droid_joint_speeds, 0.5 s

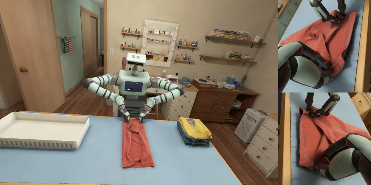R joints 99 61 -99 129 57 -51 80, 447 -66 814, 1 1 -100, 71 71 1, 1, tips 14 36 102, 18 50 105, 3 49 104. L joints 96 63 -95 128 59 -52 76, 450 74 814, 0 0 -100, -71 71 0, 0, tips 14 -36 102, 17 -49 104, 3 -50 104. Torso joints 159. Base. Camera 1373 -114 1514, -90 13 -41, 9 99 11

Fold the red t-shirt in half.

[0.18, 0.08, 0.01, 0.02, 0.25, 0.03, -0.12, 1.00, 0.000, 0.002, -0.001, 0.000, 0.000, 0.000, 0.000, 0.000, 0.000, 0.17, 0.07, 0.02, 0.02, 0.25, 0.01, -0.11, 1.00, 0.000, 0.000, 0.000, 0.000, 0.000, 0.000, 0.000, 0.000, 0.000, 0.001, 0.000, 0.000, 0.000]
